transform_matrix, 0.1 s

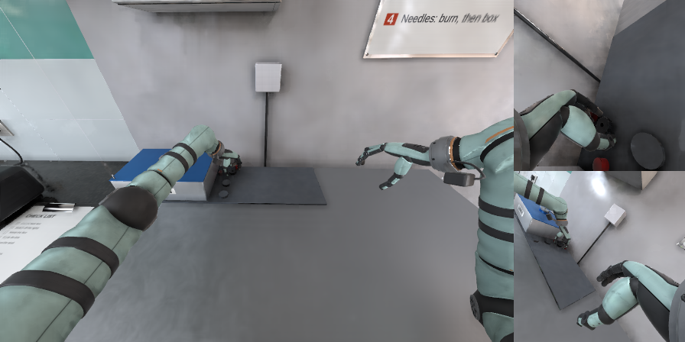R 514 -270 187, 20 26 -94, 86 41 30, 62, tips 13 2 105, 18 77 105, 3 77 105. L 729 113 24, 0 0 -100, -71 70 0, 24, tips 13 -14 105, 13 -65 105, 5 -37 63. Base. Head 1 27. Camera 180 1 446, 79 2 -61, 2 -100 -1
right matrix: -0.462 0.864 0.201 0.514 0.875 0.408 0.260 -0.270 0.143 0.296 -0.944 0.187; gripper: 0.062; thumb: 0.013 0.002 0.105; index: 0.018 0.077 0.105; middle: 0.003 0.077 0.105
left matrix: -0.701 -0.713 -0.002 0.729 -0.713 0.701 -0.002 0.113 0.002 0.000 -1.000 0.024; gripper: 0.024; thumb: 0.013 -0.014 0.105; index: 0.013 -0.065 0.105; middle: 0.005 -0.037 0.063
base: 0.000 0.000 0.000
head: 0.025 0.473

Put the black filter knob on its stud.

right matrix: -0.462 0.864 0.201 0.515 0.875 0.408 0.260 -0.270 0.142 0.296 -0.944 0.187; middle: 0.004 0.077 0.105
left matrix: -0.701 -0.713 -0.002 0.729 -0.713 0.701 -0.002 0.113 0.002 0.000 -1.000 0.026; gripper: 0.021; thumb: 0.013 -0.017 0.105; index: 0.013 -0.062 0.105; middle: 0.005 -0.037 0.062
head: 0.027 0.474
